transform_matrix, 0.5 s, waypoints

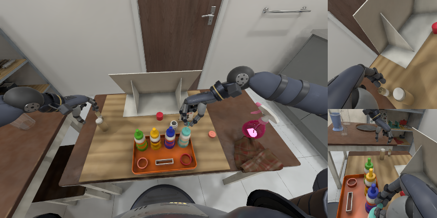R 371 -125 197, -41 24 -88, 50 86 0, 5, tips 15 35 124, 24 53 126, 6 57 126, -10 43 56, -22 42 51. L 480 301 150, 0 0 -100, -92 39 0, 60, tips 15 -9 125, 24 -84 126, 6 -84 126, -10 -40 66, -21 -39 59. Base. Camera 127 -7 584, 63 -6 -77, -9 -100 0
right matrix: -0.758 0.503 -0.414 0.371 0.444 0.864 0.237 -0.125 0.477 -0.004 -0.879 0.197; gripper: 0.005; thumb: 0.015 0.035 0.124; index: 0.024 0.053 0.126; middle: 0.006 0.057 0.126; ring: -0.010 0.043 0.056; little: -0.022 0.042 0.051
left matrix: -0.388 -0.922 -0.003 0.480 -0.922 0.388 0.004 0.301 -0.002 0.004 -1.000 0.150; gripper: 0.060; thumb: 0.015 -0.009 0.125; index: 0.024 -0.084 0.126; middle: 0.006 -0.084 0.126; ring: -0.010 -0.040 0.066; little: -0.021 -0.039 0.059
base: 0.000 0.000 0.000

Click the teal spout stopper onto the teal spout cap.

right matrix: -0.767 0.505 -0.397 0.367 0.483 0.861 0.162 -0.122 0.423 -0.067 -0.904 0.191; gripper: 0.000; thumb: 0.016 0.042 0.122; index: 0.023 0.049 0.123; middle: 0.006 0.054 0.124; ring: -0.010 0.042 0.056; little: -0.021 0.041 0.051
left matrix: -0.388 -0.922 -0.003 0.479 -0.922 0.388 0.004 0.301 -0.003 0.004 -1.000 0.151
